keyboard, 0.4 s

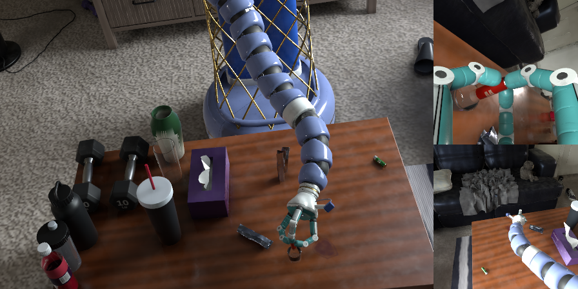R 9 1309 888, -40 24 -89, -84 -48 24, 8, tips 0 -14 131, 7 4 131, -12 7 131. Camera 1404, -11 71 70, 99 15 0

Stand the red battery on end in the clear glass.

> d2 f9 s3 x8
